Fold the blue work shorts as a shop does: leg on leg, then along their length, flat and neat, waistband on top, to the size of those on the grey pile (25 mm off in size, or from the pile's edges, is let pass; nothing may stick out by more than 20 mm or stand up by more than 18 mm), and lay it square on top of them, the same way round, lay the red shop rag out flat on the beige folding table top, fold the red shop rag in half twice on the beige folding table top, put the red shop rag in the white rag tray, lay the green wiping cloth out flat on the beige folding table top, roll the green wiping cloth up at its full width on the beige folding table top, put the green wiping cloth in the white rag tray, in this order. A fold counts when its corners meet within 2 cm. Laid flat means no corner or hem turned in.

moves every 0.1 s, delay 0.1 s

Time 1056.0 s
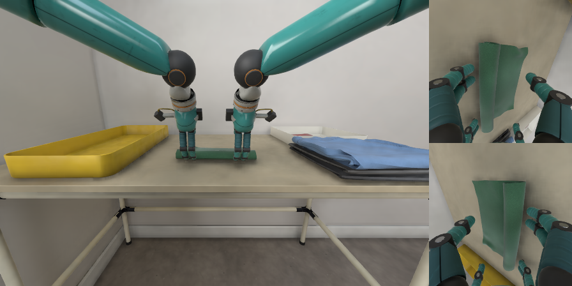C514 R522534369500581559499559419090t500446645i512553646m488553647e582458301 L484534370500581559500441581090t500554646i512447647m488447647e424458302 E500514

R500502507 L500502507
R500498507 L500497507
R500495506 L501495507
R500494507 L500494507
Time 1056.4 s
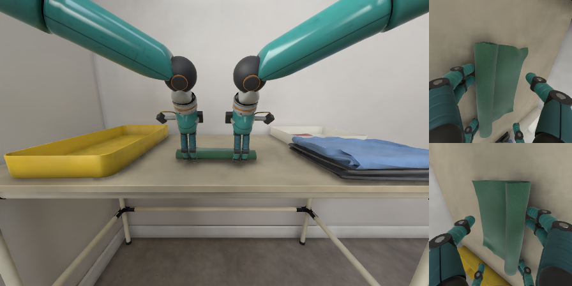C514 R522535372500581559499559419090t500446645i512553646m488553647e581459302 L484535373500581559500441581090t500554646i512447647m488447647e425460303 E500514

R500495507 L500495506
R500495507 L500495507
R500495507e495496501 L500495508501500500500
R499496508502500500500 L500495508502500500500
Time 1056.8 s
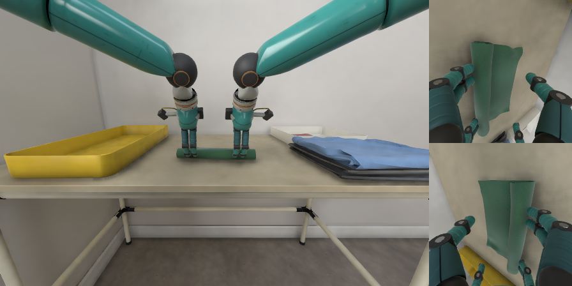C514 R522533375500581559499559419090t500446645i512553646m488553647e580459302 L485533376500581559500441581090t500554646i512447647m488447647e426459303 E500514

R499496508504500500500 L500496507503500500500
R500497507505500500500 L500496507505500500500
R501497507505500500500 L500497507506500500500
R500497507506500500500 L499497507506500500500
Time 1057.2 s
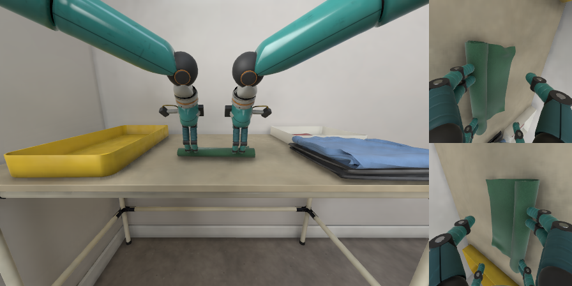C514 R522531378500578563499563422090t500446645i512553646m488553647e579458302 L485530380500578563500437578090t500554646i512447647m488447647e427459303 E500514

R500497507508500500500 L499497507507500500500e501499500
R500497507508500500500 L499498508508500500500
R500496507509500500500 L500498507509500500500
R500497507509500500500 L500499507509500501500
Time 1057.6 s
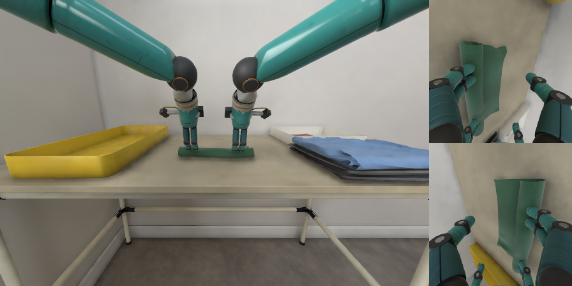C514 R522529382500571571499571429090t500446645i512553646m488553647e579459302 L485529383501571571500429571090t500554646i512447647m488447647e427460303 E500514

R500497507509500500500 L500497508509500500500
R500499508506500500500 L500499508507500500500
R500501509504500500500 L500500508504500500500
R500500510503500500500 L500501509503500500500
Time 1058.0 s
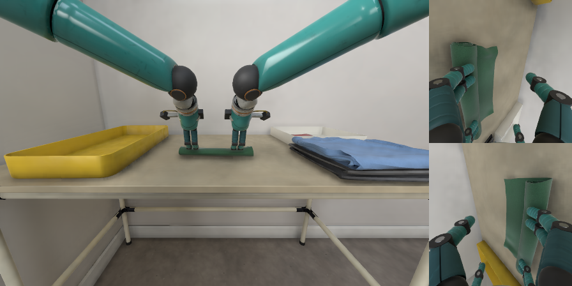C514 R522528385500562579499579438090t500446645i512553646m488553647e579461302 L484528387500562579500421562090t500554646i512447647m488447647e427462303 E500514

R500501509502500500500 L500501509
R500500507 L500499507501500500500
R500497505 L500496505
R500492502499500500500 L501492502499500500500
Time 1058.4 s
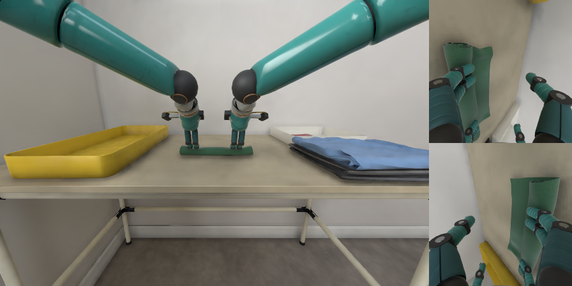C514 R522528389500559581499581441090t500446645i512553646m488553647e577463303 L484528390500559581500419559090t500554646i512447647m488447647e428464304 E500514

R500489499498500500500 L501489500497500500500
R500492495495500500500 L500492496495500500500
R500496491492500500500 L499497491493500500500
R500500486491500500500 L499500486491500500500
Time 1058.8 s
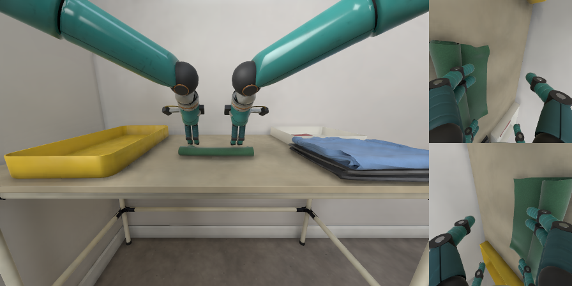C514 R522525388500562578499578438090t500446645i512553646m488553647e578460302 L485525390500563578500422563090t500554646i512447647m488447647e428461303 E500514

R500502482490500500500 L500502482490500500500
R500504483490500500500 L501504482490500500500e498491498
R500505485491500500500 L500505485491500500500
R500506488492500500500e500495499 L500506488492500500500
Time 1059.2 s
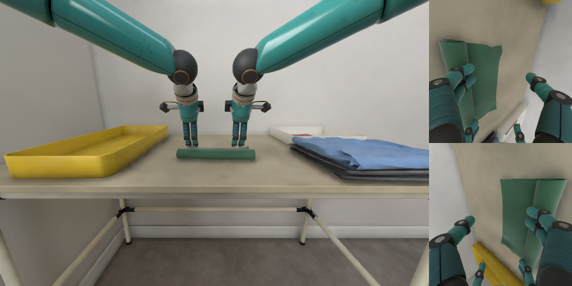C514 R522526381500573568499568427090t500446645i512553646m488553647e579457302 L485526383500573568500432573090t500554646i512447647m488447647e427457303 E500514

R500504492494500500500 L500505492494500500500
R500503496 L500502496497500500500
hold
hold
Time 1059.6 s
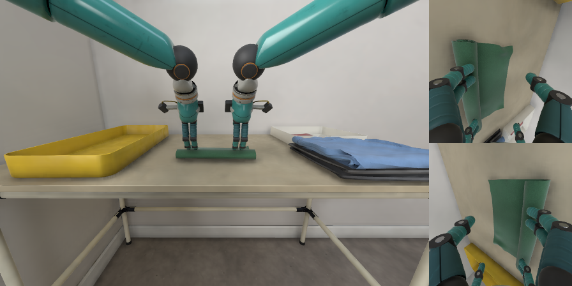C514 R522528377500579562499562421090t500446645i512553646m488553647e579455301 L485528379500579562501438579090t500554646i512447647m488447647e427456303 E500514

hold
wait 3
R500500496 L500500496
R500500492499500500500 L500500491499500500500
R500500489 L500501488
